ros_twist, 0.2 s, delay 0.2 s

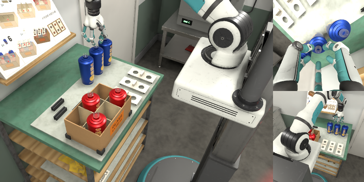R 712 -142 236, 0 0 -100, 100 0 0, 50, tips 0 -33 146, 32 -10 147, 19 27 147, -19 27 147, -32 -10 147. Base. Camera 42 810 967, 28 -67 -69, -89 -44 6

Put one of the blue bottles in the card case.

twist: {linear: {x: 0.001, y: 0.002, z: -0.026}, angular: {x: 0.00, y: 0.00, z: 0.00}}
gripper: {position: 0.046}
thumb: {thumb_x: 0.000, thumb_y: 0.015, thumb_z: -0.001}
index: {index_x: -0.017, index_y: 0.009, index_z: -0.001}
middle: {middle_x: -0.011, middle_y: -0.014, middle_z: -0.001}
ring: {ring_x: 0.011, ring_y: -0.014, ring_z: -0.001}
little: {little_x: 0.018, little_y: 0.002, little_z: 0.000}
cmd_vel: {linear: {x: 0.000, y: 0.000}, angular: {z: 0.00}}
